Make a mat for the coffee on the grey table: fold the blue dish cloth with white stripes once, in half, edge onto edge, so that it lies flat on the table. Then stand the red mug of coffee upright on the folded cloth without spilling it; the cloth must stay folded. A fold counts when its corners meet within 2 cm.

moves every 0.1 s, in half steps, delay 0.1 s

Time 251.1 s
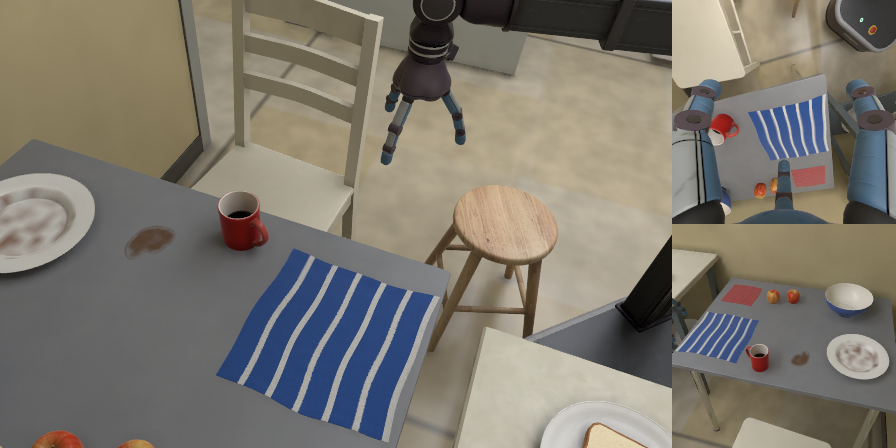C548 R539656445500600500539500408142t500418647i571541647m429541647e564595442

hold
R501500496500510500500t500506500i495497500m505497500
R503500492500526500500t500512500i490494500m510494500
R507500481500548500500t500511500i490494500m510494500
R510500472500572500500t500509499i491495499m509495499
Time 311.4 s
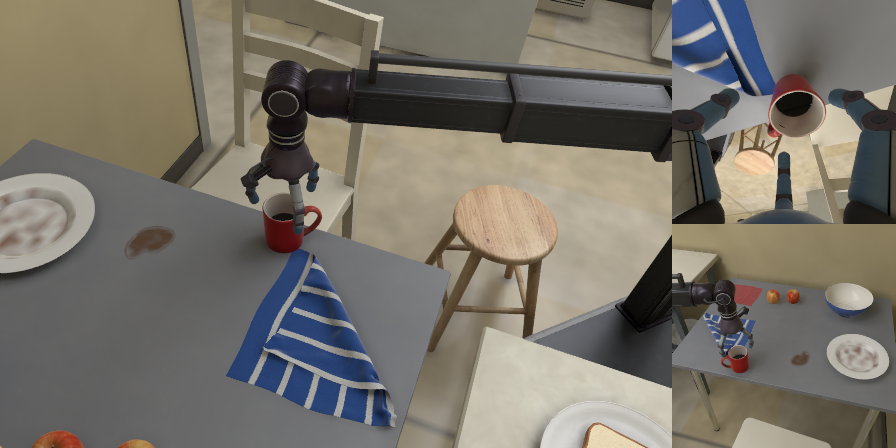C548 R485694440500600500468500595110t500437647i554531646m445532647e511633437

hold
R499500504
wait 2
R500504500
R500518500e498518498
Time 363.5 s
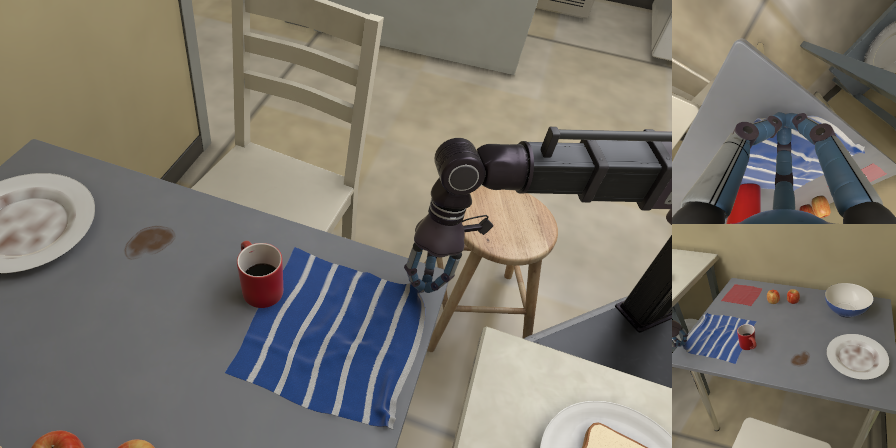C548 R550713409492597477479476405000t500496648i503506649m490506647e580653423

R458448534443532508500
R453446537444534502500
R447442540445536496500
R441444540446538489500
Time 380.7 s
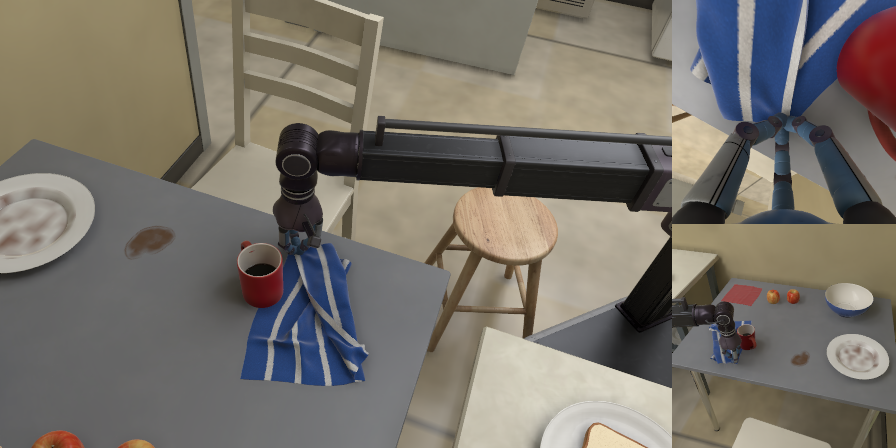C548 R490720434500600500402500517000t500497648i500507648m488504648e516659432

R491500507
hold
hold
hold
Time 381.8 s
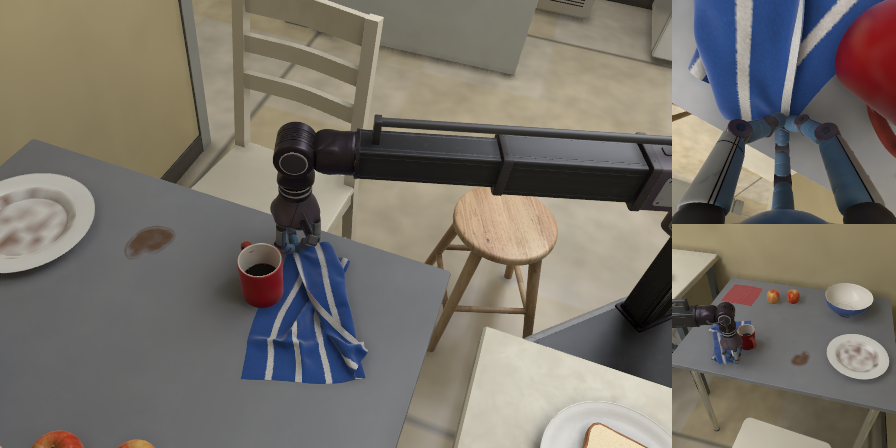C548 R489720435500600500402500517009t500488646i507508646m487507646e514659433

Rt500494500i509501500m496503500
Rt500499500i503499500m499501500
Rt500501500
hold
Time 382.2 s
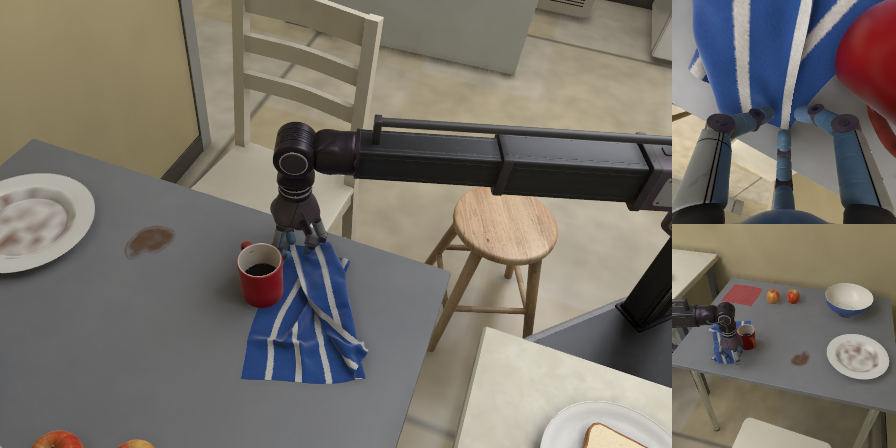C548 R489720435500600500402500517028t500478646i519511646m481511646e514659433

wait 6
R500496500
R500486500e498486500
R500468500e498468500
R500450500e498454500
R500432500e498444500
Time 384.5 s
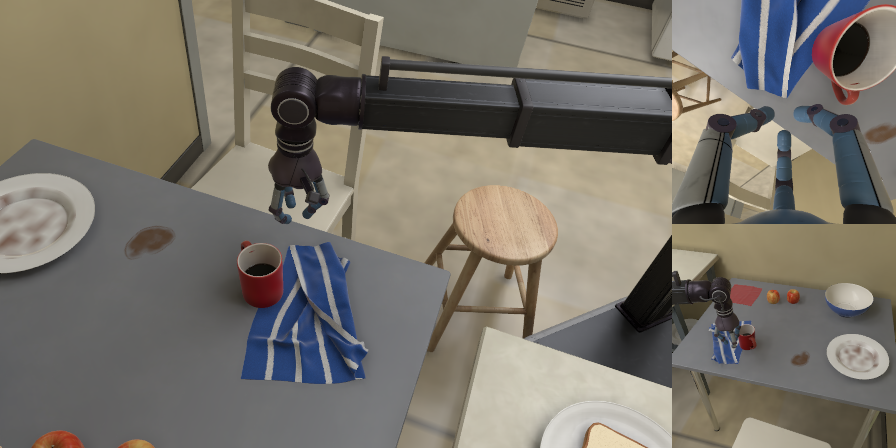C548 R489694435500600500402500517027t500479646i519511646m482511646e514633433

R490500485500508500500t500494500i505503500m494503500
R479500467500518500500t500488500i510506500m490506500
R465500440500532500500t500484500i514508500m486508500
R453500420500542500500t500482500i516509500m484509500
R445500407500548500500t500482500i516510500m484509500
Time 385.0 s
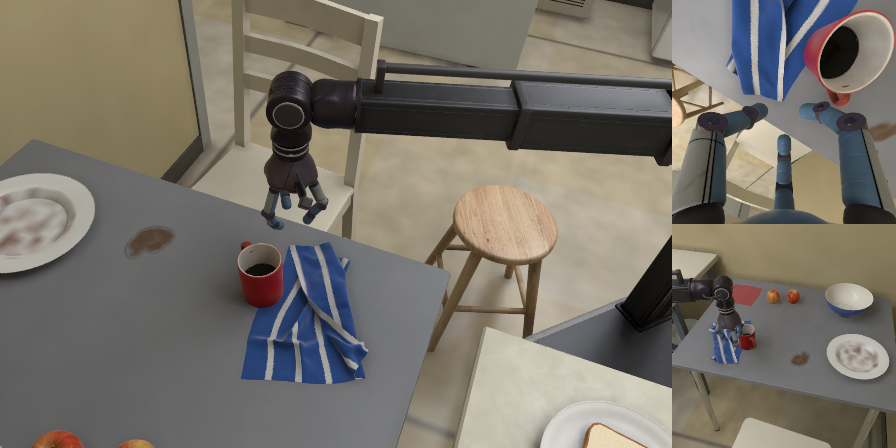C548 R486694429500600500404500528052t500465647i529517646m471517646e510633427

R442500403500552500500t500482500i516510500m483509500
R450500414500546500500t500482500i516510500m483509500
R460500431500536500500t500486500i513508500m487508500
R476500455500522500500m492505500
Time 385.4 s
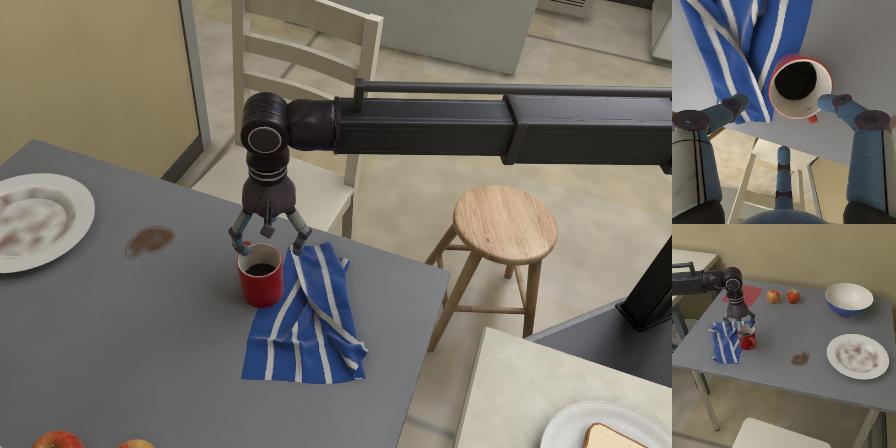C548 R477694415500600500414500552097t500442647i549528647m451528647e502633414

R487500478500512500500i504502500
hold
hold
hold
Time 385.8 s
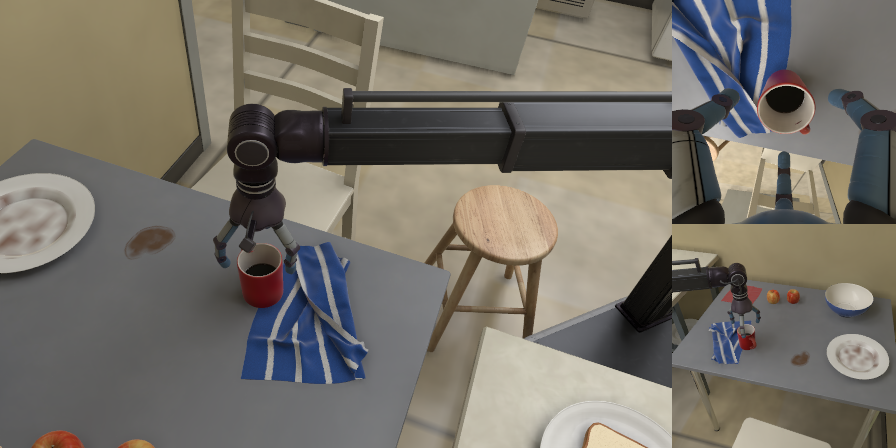C548 R475694411500600500418500558109t500437647i554532647m446531647e500633412

hold
R500504500
R500518500e500518502
R500536500e500536502
R500554500e500550500
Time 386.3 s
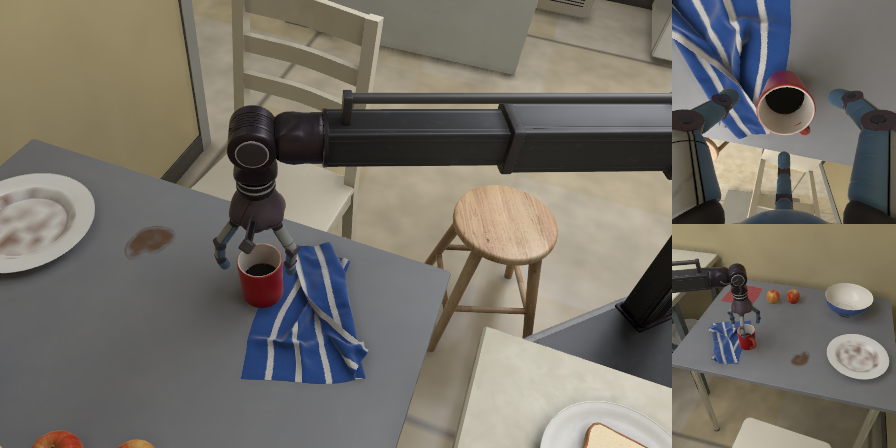C548 R475696411500600500418500558109t500437647i554532647m446531647e500635412

R500560500e500558500
R500556500e500556500
R500540500e500540500
hold
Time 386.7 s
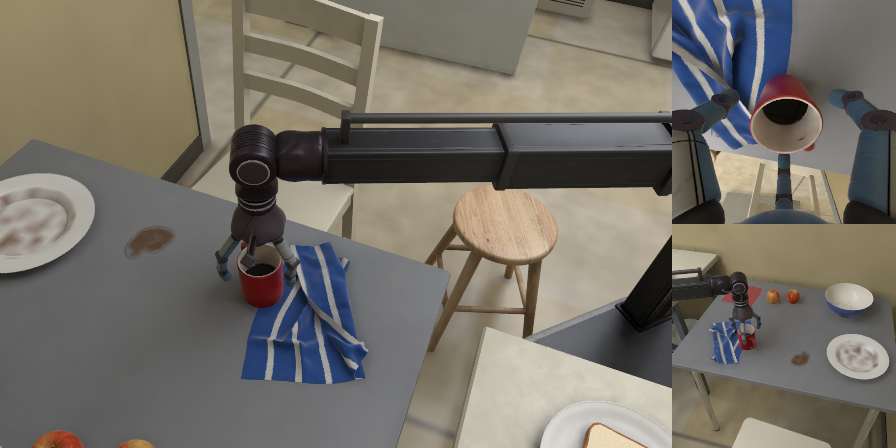C548 R475705411500600500418500558109t500437647i554532647m446531647e500644412

hold
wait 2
Rt500507500i497498500m502498500
Rt500512500i493496500m507496500
Rt500513500i490494500m510494500
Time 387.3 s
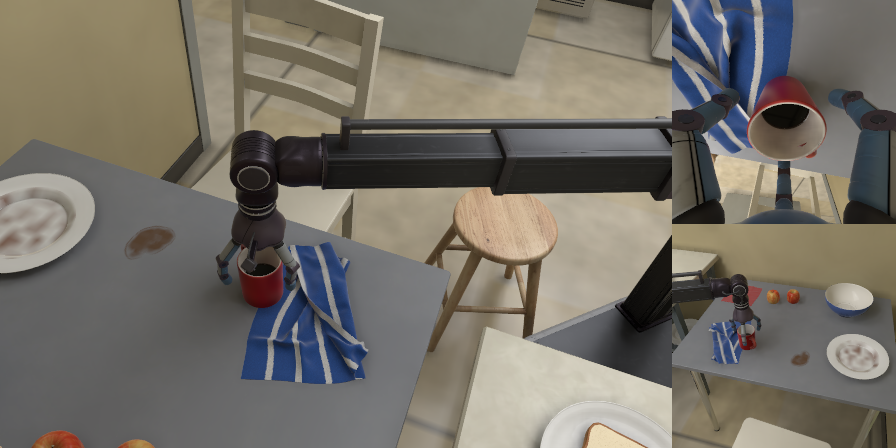C548 R475706411500600500418500558108t500438647i554531647m446531647e500645412

Rt500508500i490494500m510494500
Ri490494500m510494500
Rt500502500i490494500m510494500
Rt500504500i490494500m510494500
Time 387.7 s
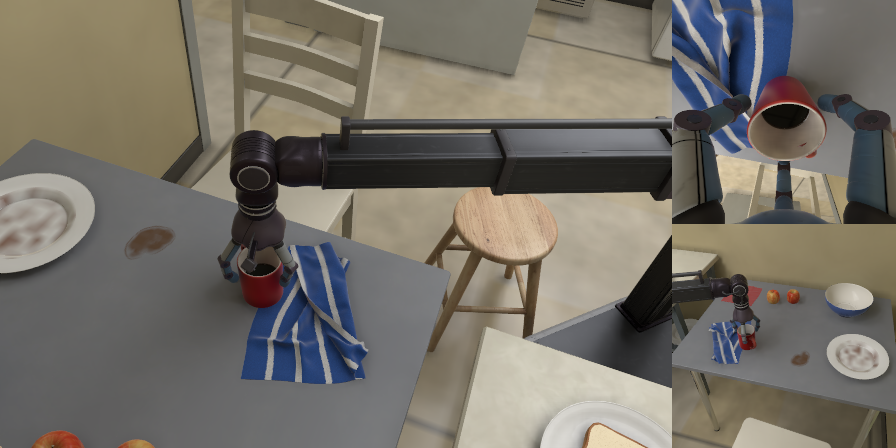C548 R475706411500600500418500558082t500451647i542525647m457525647e500645412

Rt500508500i501500500m507496500
Rt500512500m500501500
Rt500503499i493497499m506498499
Rt500508498i482490496m515491496
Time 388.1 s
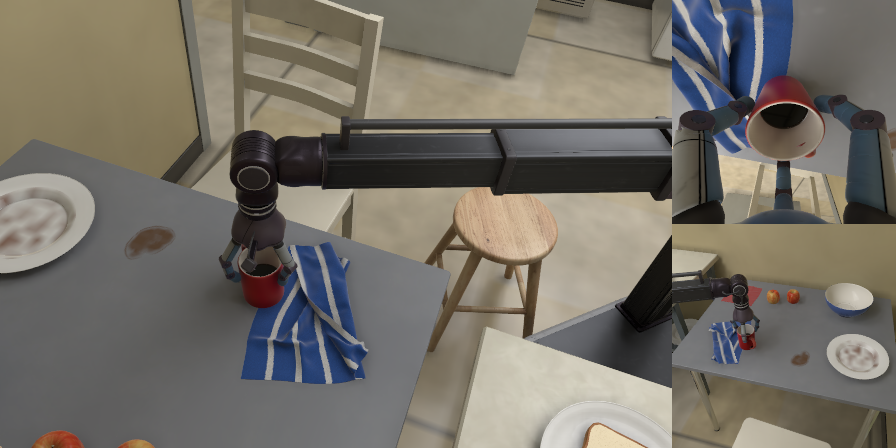C548 R475706411500600500418500558075t500456647i541523647m462522647e500645412

Rt500513496i473485492m524485492
Rt500517496i473486492m526485492
Rm526487492
hold
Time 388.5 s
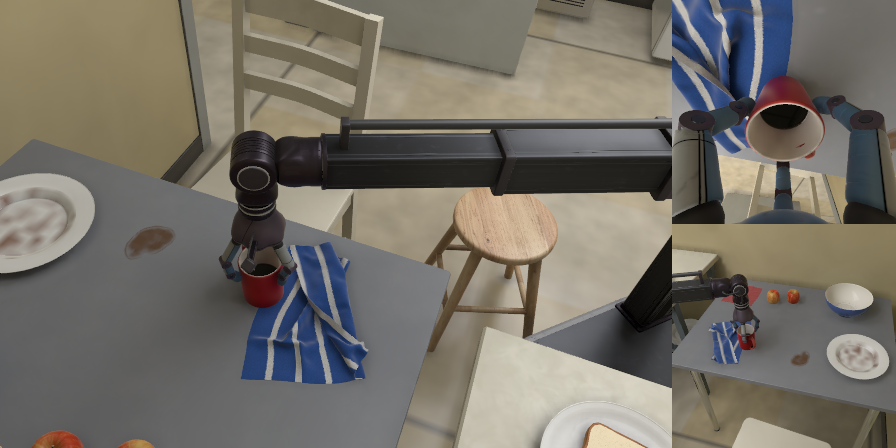C548 R475706411500600500418500558072t500456646i539521646m462520646e500645412

Rm526488492
hold
hold
hold
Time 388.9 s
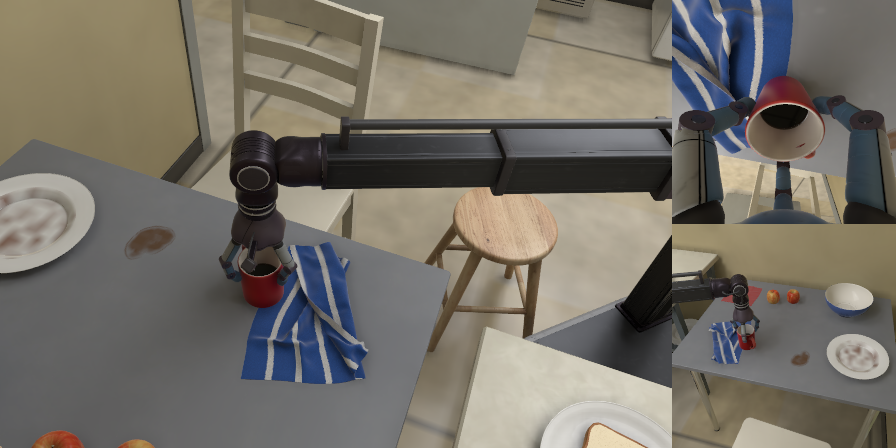C548 R475706411500600500418500558071t500456646i539521646m462521646e500645412

hold
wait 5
R500488500i474488492m526489492e500488500
R500472500e500474500
R502458500e500460500
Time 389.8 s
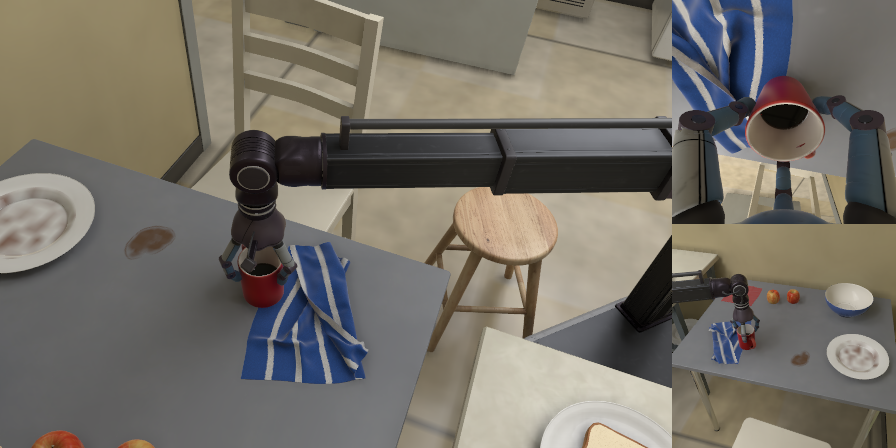C548 R475706411500600500418500558071t500456646i539522646m462521646e500644412

R502456500e500458500
R502466500e500468500
R500480500e500484500
Re500494500
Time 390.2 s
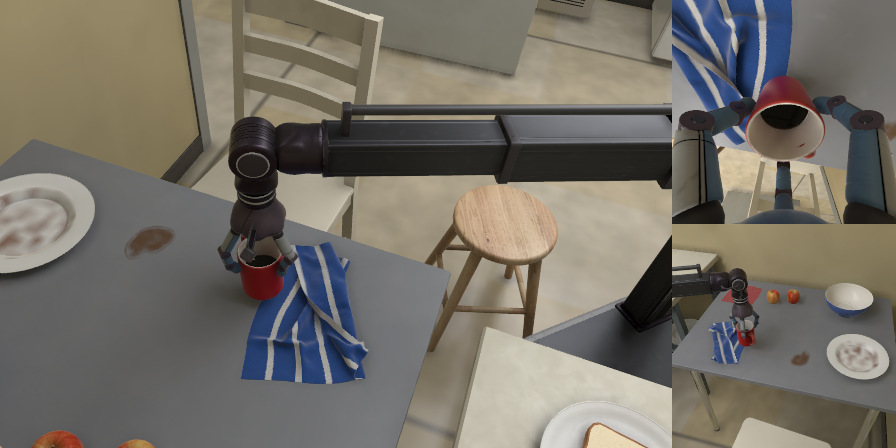C548 R475699411500600500418500558071t500456646i539522646m462521646e500638412

hold
hold
R503500508i474489493
R506500517
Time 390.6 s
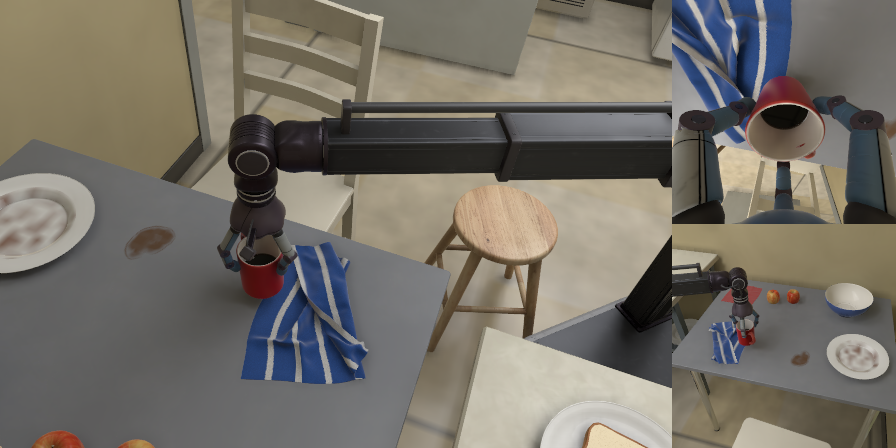C548 R475699411500600500418500558071t500456646i539522646m462521646e500637412

R513500533
R516500546m526490493
R521498562
R524498573
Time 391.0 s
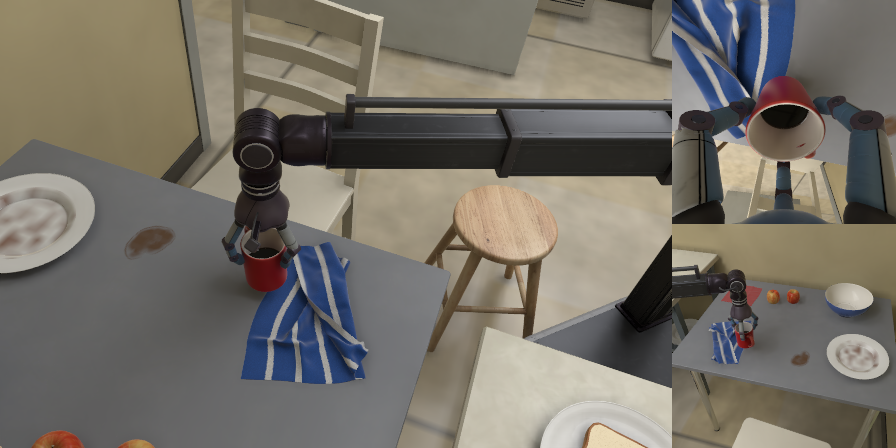C548 R477699416500600500418500558071t500456646i539522647m462521646e502637415

R527498579
R527500581
R527500575
R523500565
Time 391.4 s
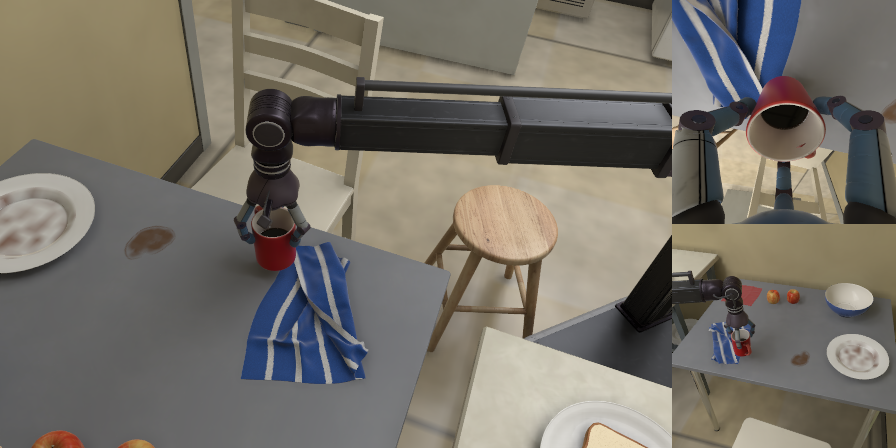C548 R481699429500600500418500558071t500457646i539522647m462522647e507637428

R519500552
R513498539
hold
Ri474489493m527489492
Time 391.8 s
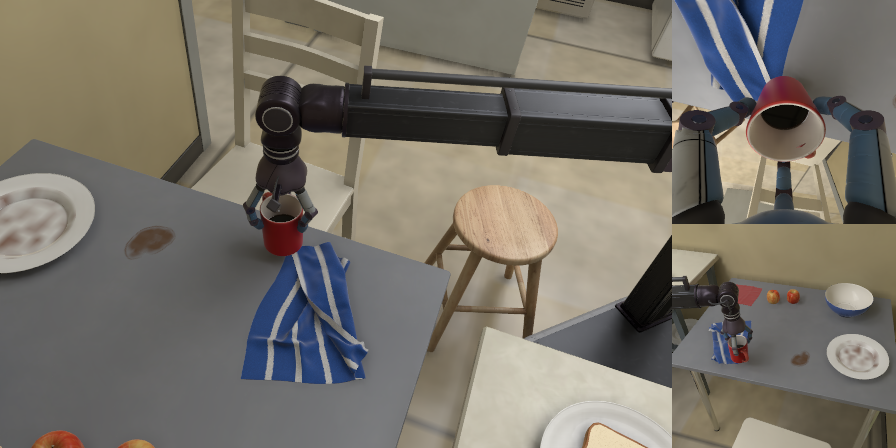C548 R484699436500600500418500558071t500457646i539522647m462522647e509637434

R503500504
hold
hold
hold
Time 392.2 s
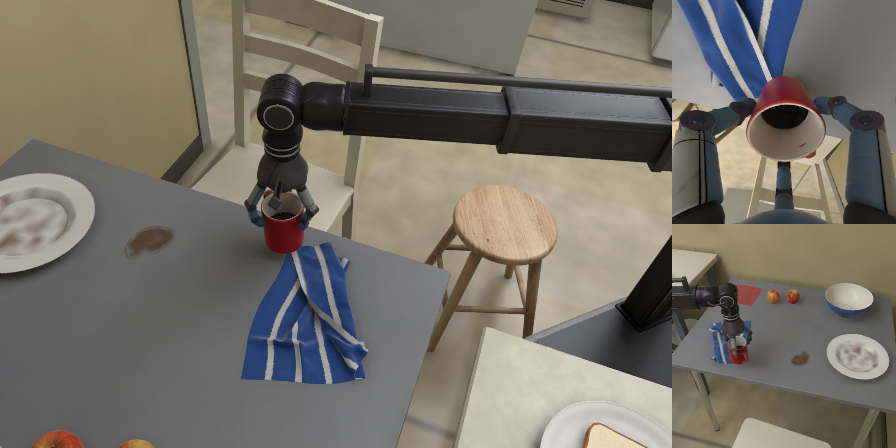C548 R484699437500600500418500558071t500457646i539522647m462522647e509637435

hold
hold
hold
R500502500e500506502
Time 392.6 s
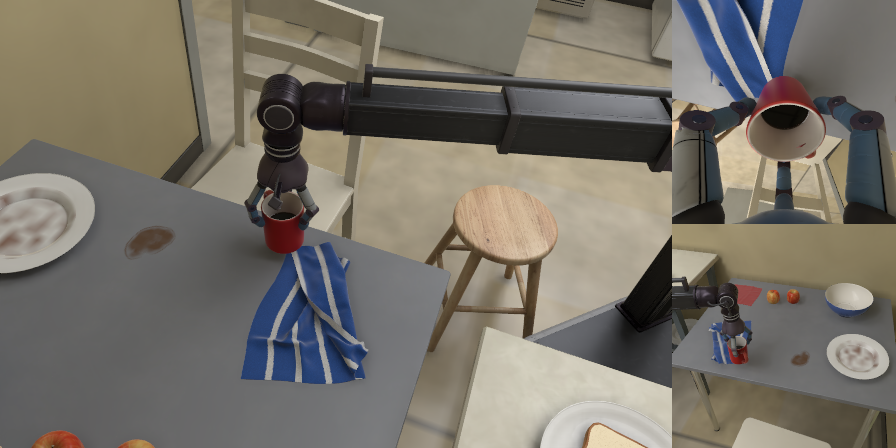C548 R484699437500600500418500558071t500457646i539522647m462522647e509637435

R500512500m527490492e500516502
R500524500e500526502
R500528500e500530500
Re500524500
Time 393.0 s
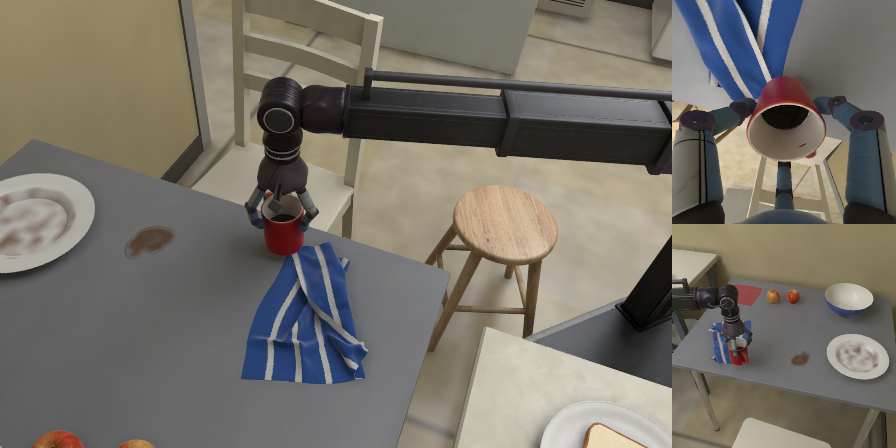C548 R484702437500600500418500558071t500457646i539523647m462522647e509640435

Ri473490492
hold
hold
hold
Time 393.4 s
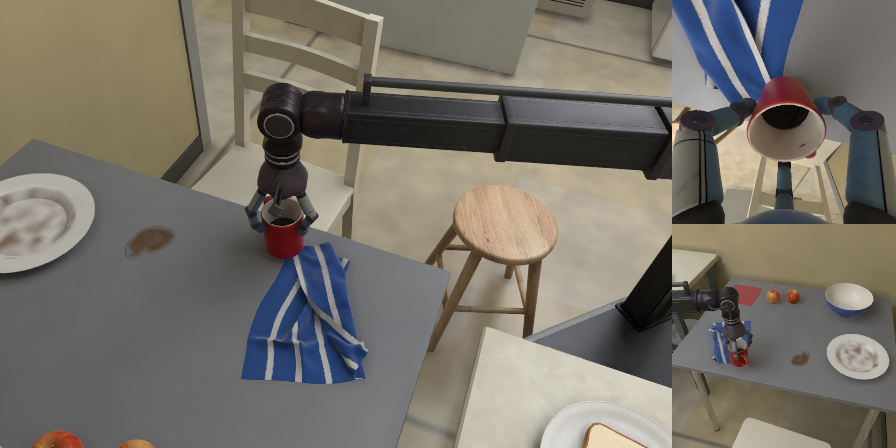C548 R484703437500600500418500558071t500457646i539523647m462522647e509641435

hold
R502500500
R502502500e500506502
R500506500e500508502
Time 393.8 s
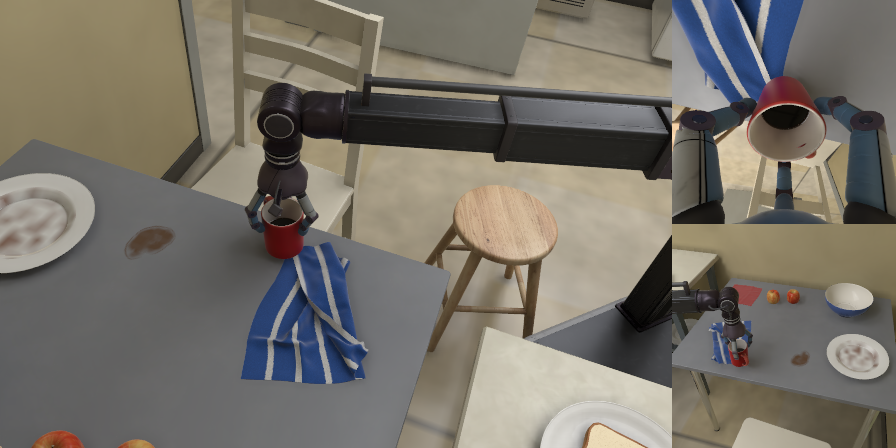C548 R484703437500600500418500558071t500457646i539523647m462522647e509642435

R500508500e500512502
R500508500e500512500
R500510500e500512500
R500510500e500514500
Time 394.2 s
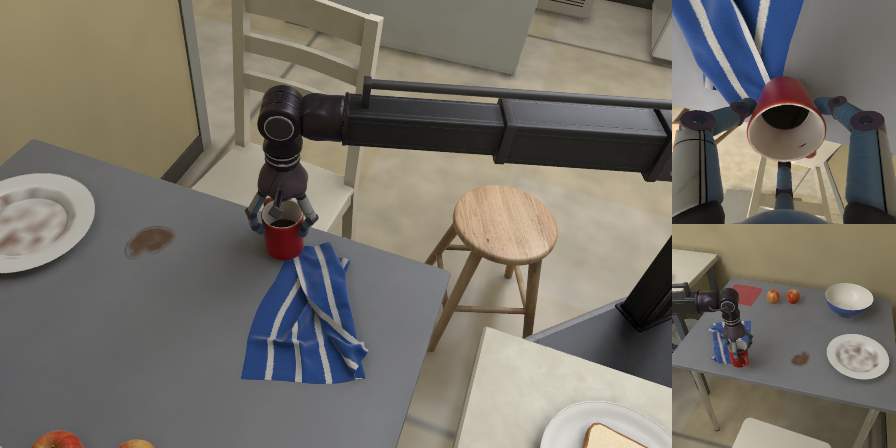C548 R484704437500600500418500558071t500457646i539523647m462522647e509643435

R500512500e500514500
R500512500e500516500
R502512500e500516500
R502512500e500516500
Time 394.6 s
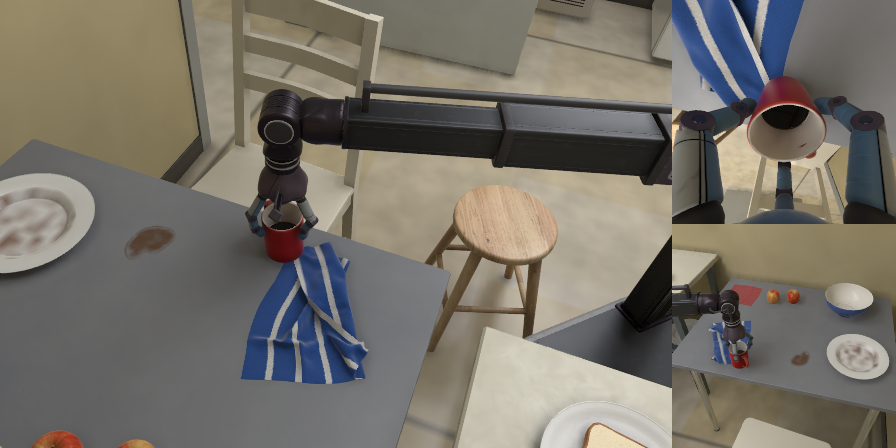C548 R484706437500600500418500558071t500458646i539523647m462523646e509644435

R500494500e500496500
Ri475484493m524485493e500494500
hold
R500496500
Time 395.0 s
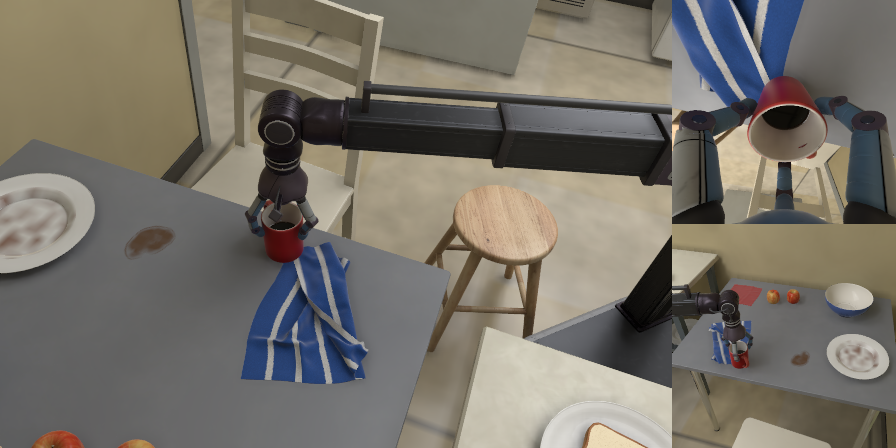C548 R484706437500600500418500558071t500457646i539523646m462522646e509644435

Rt500516496i475487493m524487493
hold
R500502500t500509498i486493497m514493497
Rt500501500i499499500m501499500
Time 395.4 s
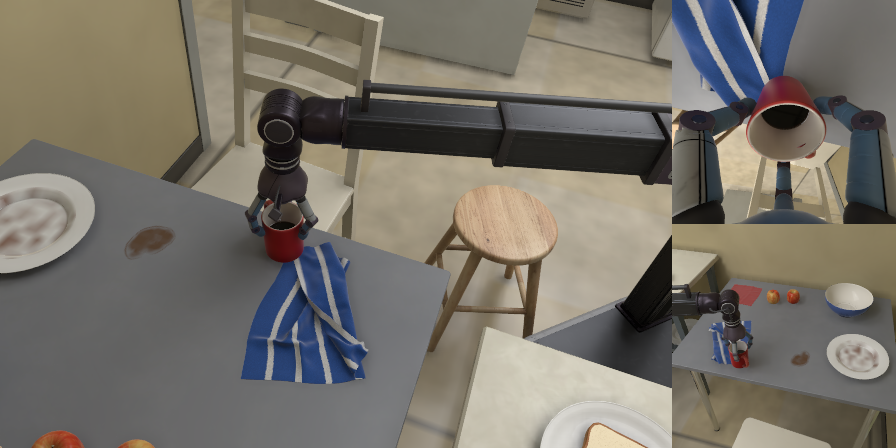C548 R484706437500600500418500558071t500457646i539522646m462521646e509644435

Rt500499500i501500500m499500500
Rt500499500i501500500m499501500
Rt500498500i501500500m499501500
Rt500497500i502501500m498501500
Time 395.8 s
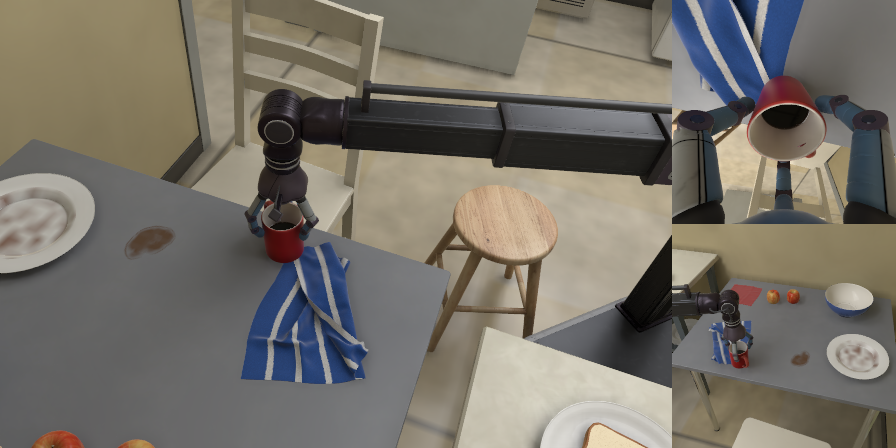C548 R484706437500600500418500558076t500455646i541523646m460522647e509644435

Rt500492500i507504500m493504500
Rt500487500i511507500m489507500
Rt500485500i512507500m487508500
Rt500490500i507505500
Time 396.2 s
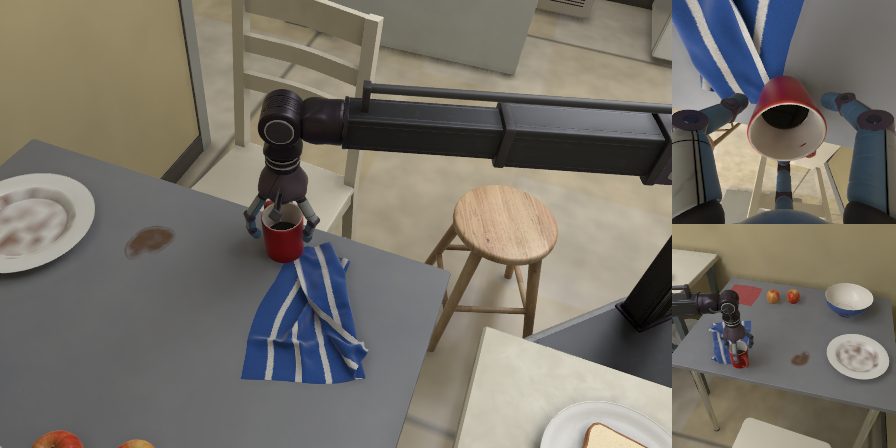C548 R484706437500600500418500558100t500442646i551529647m450529647e509644435

hold
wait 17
R500496500
R500484500e500484500
R500466500e500466500
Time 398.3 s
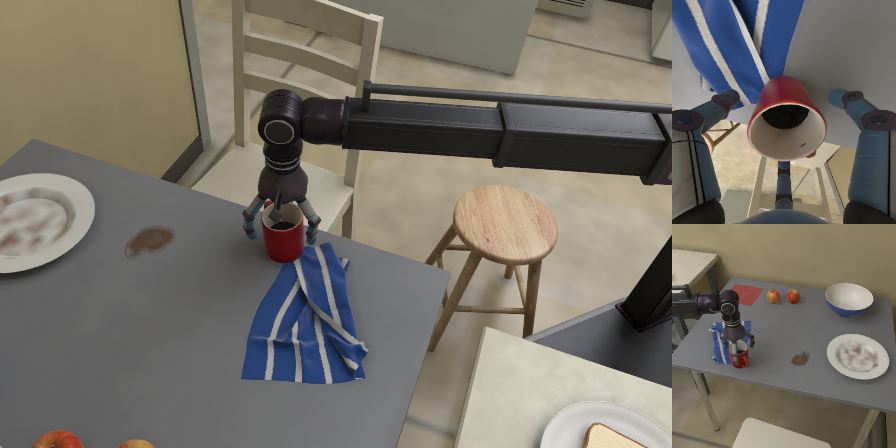C548 R484706437500600500418500558109t500437646i554532647m446531647e509644435

R500448500e500452500
R500436500e500442500
R500434500e500440500
R500442500e500444500
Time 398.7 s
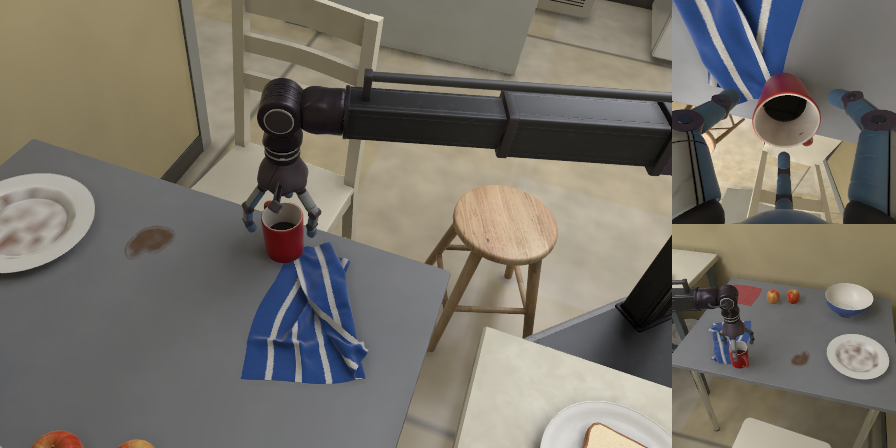C548 R484698437500600500418500558109t500437646i554532647m446531647e509636435

R500460500e500460500
hold
hold
hold
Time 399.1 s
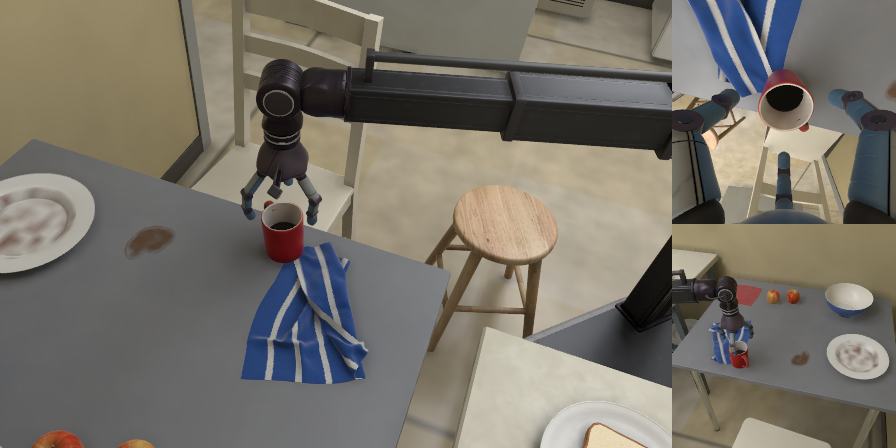C548 R484692437500600500418500558109t500437646i554532647m446531647e509631435

hold
R511500480500492500500t500508500i496498500m504498500
R524500458500482500500t500514500i492495500m509495500
R544500427500466500500t500513500i490494500m510494500
R560500405500456500500t500507500i490494500m510494500
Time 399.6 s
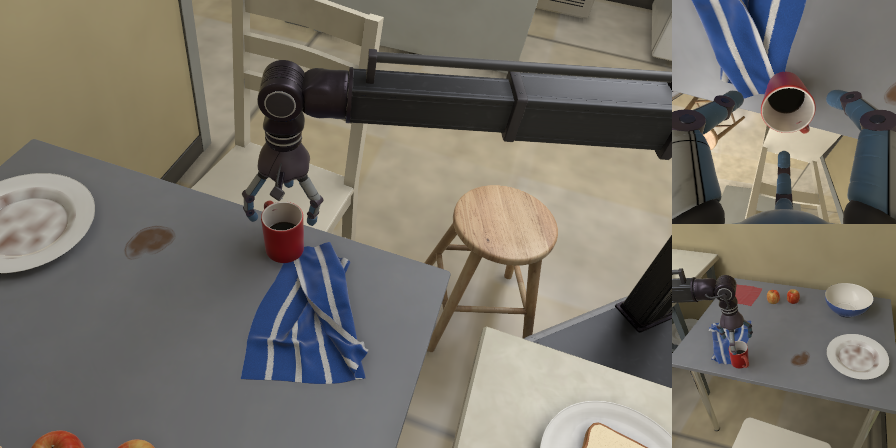C548 R485692435500600500417500555099t500444647i551530647m449530647e510631433

R569500387500448500500i490494500m510494500
R572500379500446500500t500502500i490494500m510494500
R574500377500444500500t500505500i490494500m510494500
R574500377500444500500t500510500i490494500m510494500
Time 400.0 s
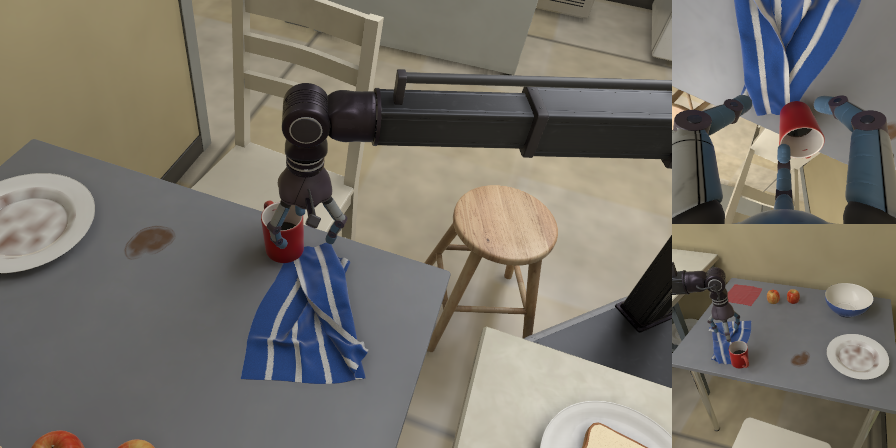C548 R497692416500600500404500529073t500452647i537522647m463522647e523631415

R576500376500442498500t500512500i490494500m511494500
R576500376500442498500t500512500i494497500m506497500
R576500376500442498500t500511500i495497500m505497500
R572500381498446500500t500505500i497498500m503498500
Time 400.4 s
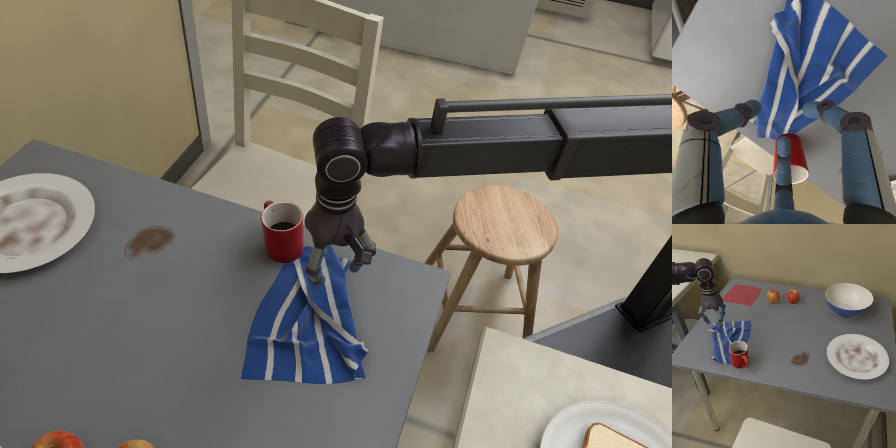C548 R508692397500600501400500498048t500466647i527516647m473516647e535631398

R564500396498452500500i499499500m501500500
R551500418498462500500t500505499i493496498m507496498
R533500447500476500500t500502500i499499500m501499500
Rt500505499i494497498m506496498
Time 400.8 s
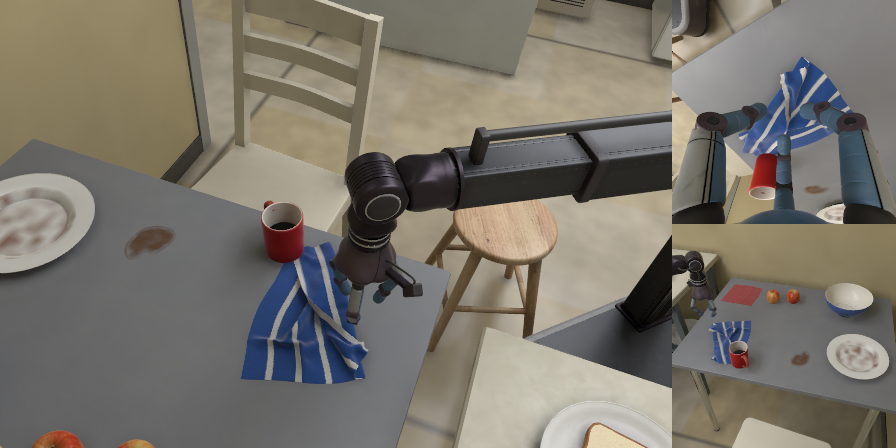C548 R518692381500600500404500473038t500472646i523513646m477513646e543631386

Rt500499501i502501501m498501501
hold
hold
R500502500
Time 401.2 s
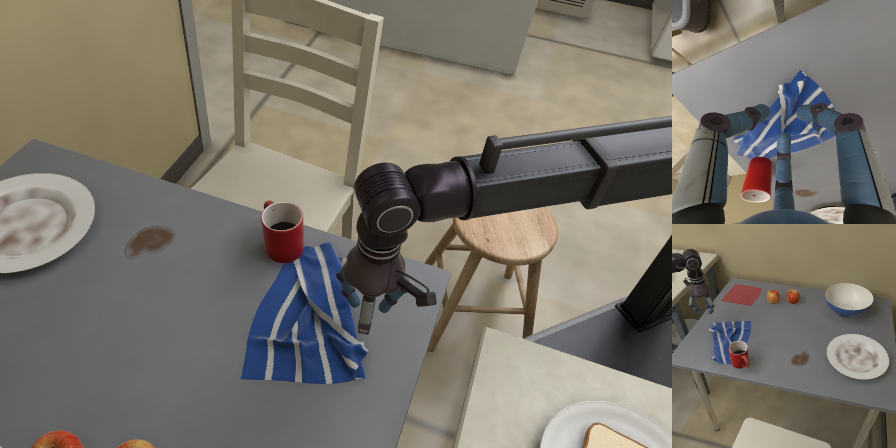C548 R519692379500600500405500469037t500472647i523513646m477513646e544631384

R500510500e498510502
R500524500e498524502
R500544500e498540502
R500562500e498552502
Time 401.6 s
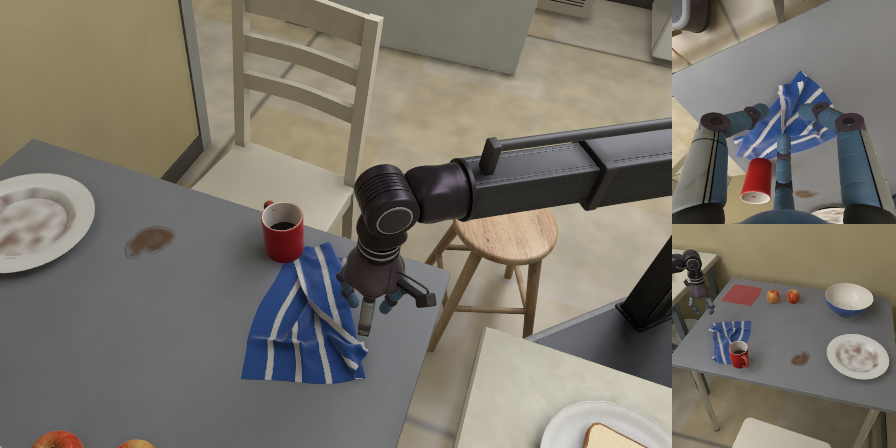C548 R520693379500600500405500469039t500472647i524514647m476514647e544632384

R500572500e498560502
R500574500e498562502
R500576500e498562500
R500574500e498562500
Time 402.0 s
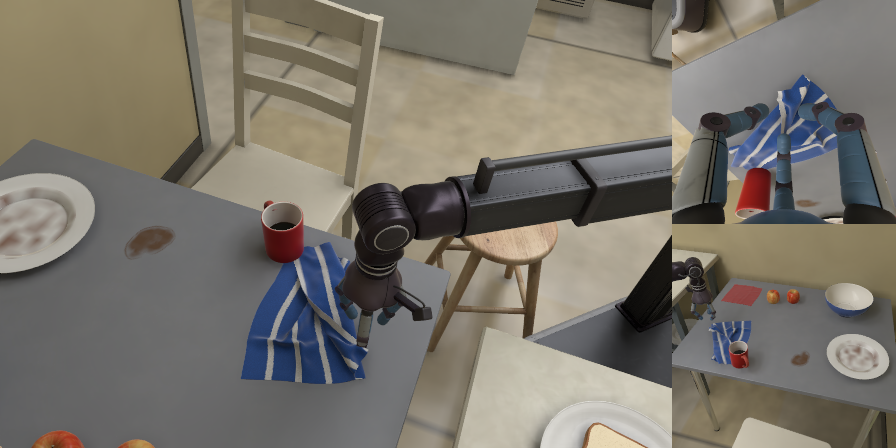C548 R520702379500600500405500469039t500472647i524514647m476514647e544641384

R500564500e498562500
R500548500e498548500
hold
hold
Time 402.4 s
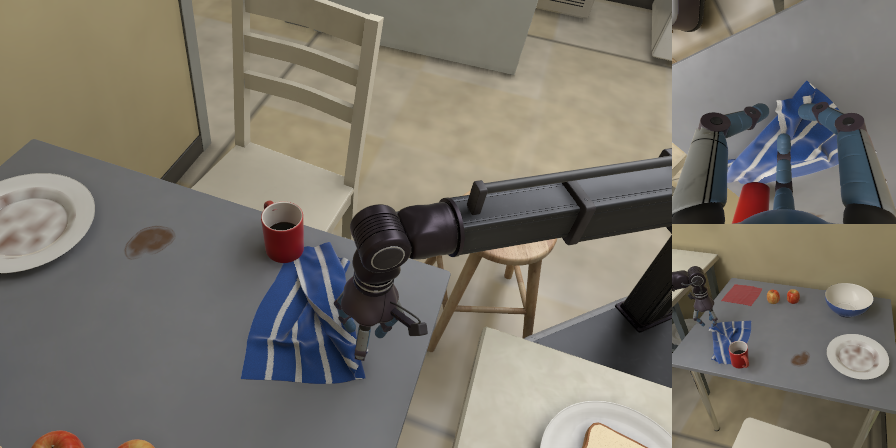C548 R520712379500600500405500469039t500472647i524514647m476514647e544650384

hold
hold
Rt500490500i495497501m505497501
hold
Rt500491499
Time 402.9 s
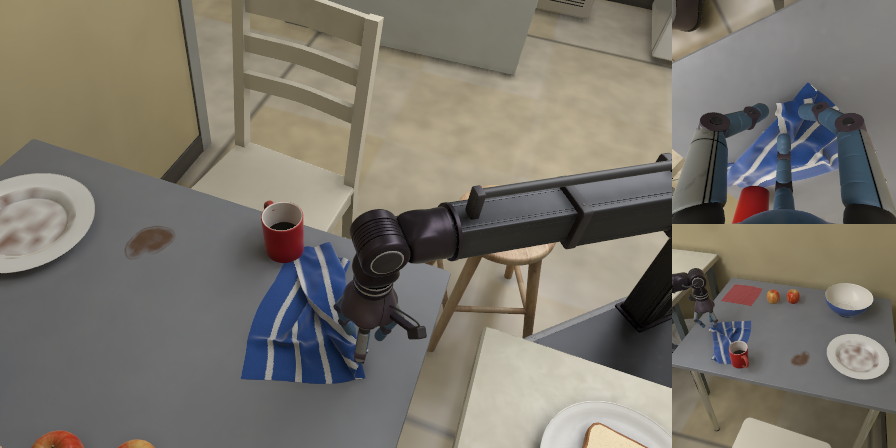C548 R520713379500600500405500469040t500470647i523513647m477513647e544652384

Ri494497500m506497500
Ri494496499m506497499
Ri493496499m507496499
hold
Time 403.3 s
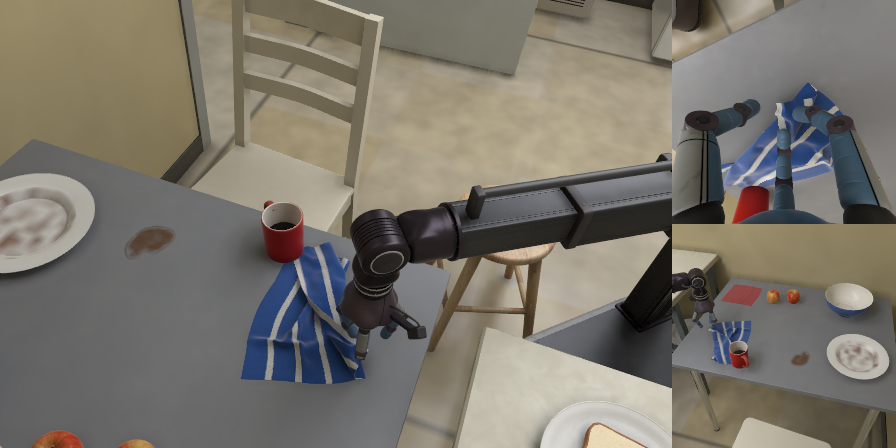C548 R520713379500600500405500469034t500461646i516509647m484509647e544652384

hold
hold
hold
R496500501499504504500
R494500499497508508500
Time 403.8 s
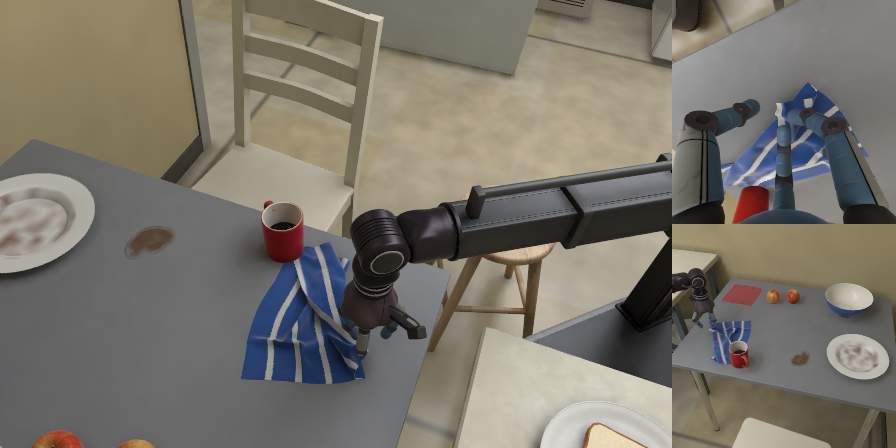C548 R520713379500600500405500469028t500461646i512507647m488507647e544652384

R492498499496514513500
R492498497496514513500
R494498499495512511500
hold
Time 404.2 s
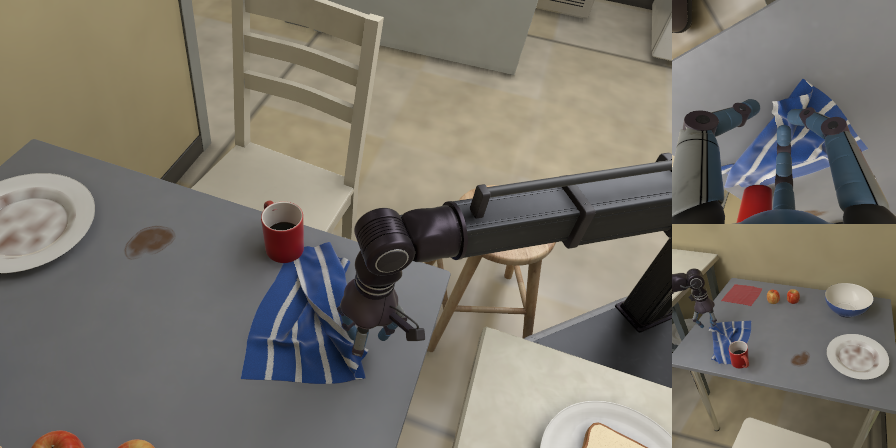C548 R518713379494600498403493476028t500461646i512507647m488507647e547652385

hold
hold
hold
R500504500
R500518500e500518498
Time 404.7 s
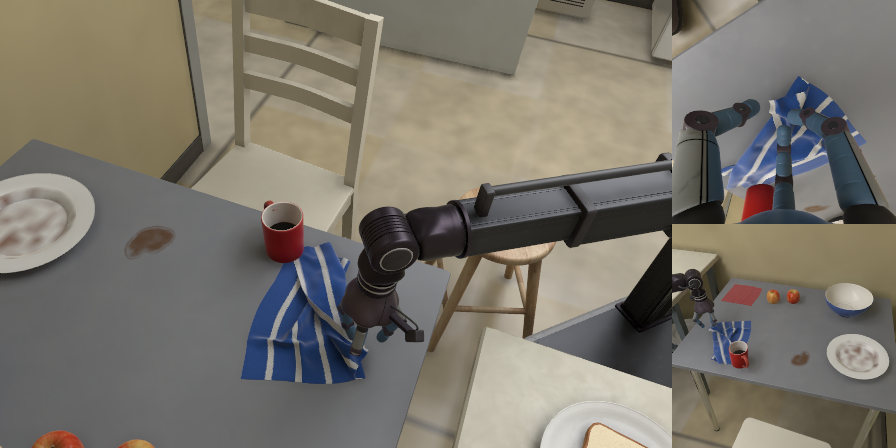C548 R518713378492600498403491478028t500461646i512507647m488507647e547652386

R500534500e500534498
R500544500e500544498
R500542500e500542498
R500528500e500528498
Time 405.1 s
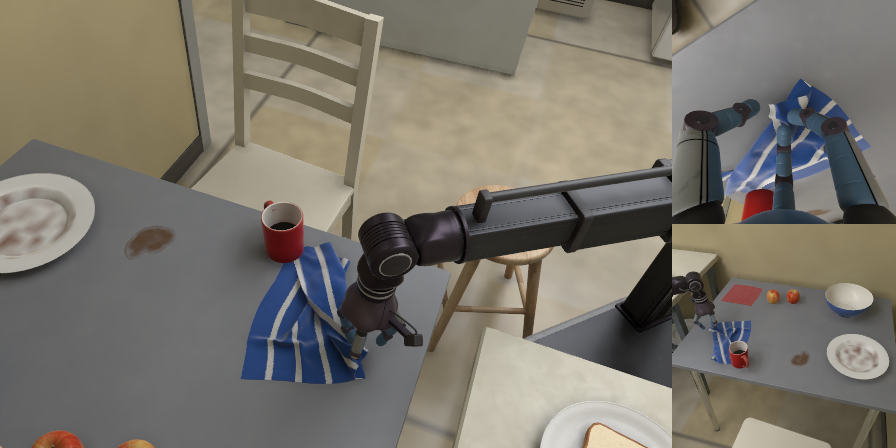C548 R518718378492600498403491478028t500461646i512507647m488507647e547657386

hold
hold
hold
hold
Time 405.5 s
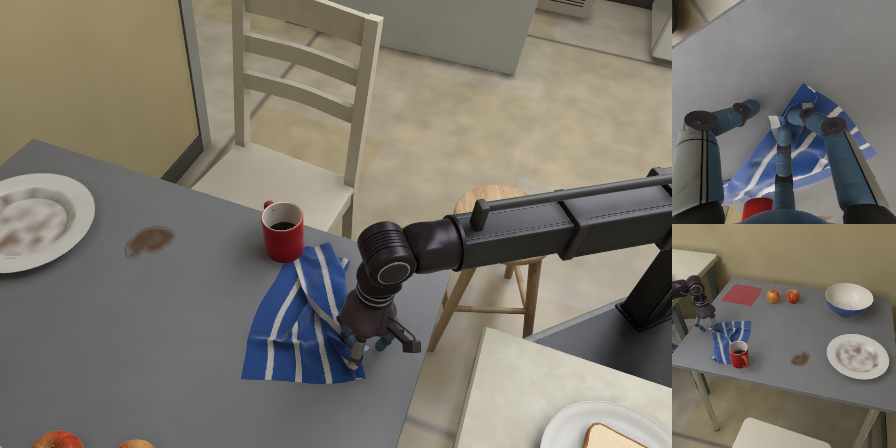C548 R518720378491600498403491478028t500461646i512507647m488507647e547659386

Rt500504501i495497500m505497500
hold
Rt500505500i495497500m505497500
Rt500506500i495497500m505497500
Rt500506500i495497500m505497500
